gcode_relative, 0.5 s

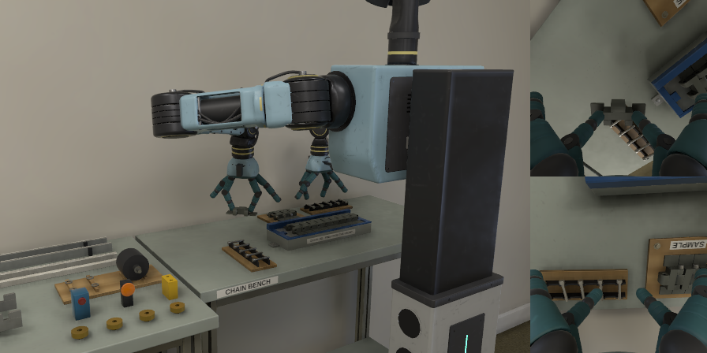R 530 -158 67, 0 0 -100, 3 100 0, 112, tips 19 -92 115, 19 92 115, -19 32 132, -19 -30 131. L 449 163 106, 7 -5 -100, -67 -74 -1, 112, tips 19 92 115, 19 -91 115, -19 -27 134, -19 26 134. Base. Camera -739 828 483, 83 -51 -22, -52 -85 1

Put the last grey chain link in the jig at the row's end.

T2 G91 G1 X-30.7 Y-36.3 Z0.1 A0.1 B0.2 C-19.9 S111.7
